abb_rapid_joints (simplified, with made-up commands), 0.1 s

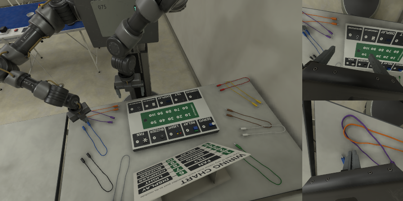R joints 76 42 -113 112 -62 -22 119, 406 -288 23, 1 0 -100, -61 80 0, 2. L joints 121 -7 -129 119 -38 8 -148, 386 15 217, 0 -3 -100, -5 100 -3, 103. Torso joints 795. Base. Camera 862 130 831, -57 -2 -82, 5 100 -6
T_ROB_R: MoveAbsJ [75.7,41.9,-113.3,111.7,-62.2,-22.0,119.2], v10, fine, tool0;
T_ROB_R: g_MoveTo 1.9;
T_ROB_L: MoveAbsJ [120.6,-7.3,-128.9,119.1,-37.8,8.2,-147.6], v10, fine, tool0;
T_ROB_L: g_MoveTo 103.0;
Set_torso [795.2];
Set_base [0.0,0.0,0.0];

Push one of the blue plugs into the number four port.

T_ROB_R: MoveAbsJ [78.5,43.4,-111.5,117.1,-63.6,-22.7,121.6], v300, fine, tool0;
T_ROB_R: g_MoveTo 0.0;
T_ROB_L: MoveAbsJ [118.4,-1.8,-127.8,121.0,-36.3,5.1,-141.1], v300, fine, tool0;
T_ROB_L: g_MoveTo 63.0;
Set_base [-0.1,0.0,0.0];
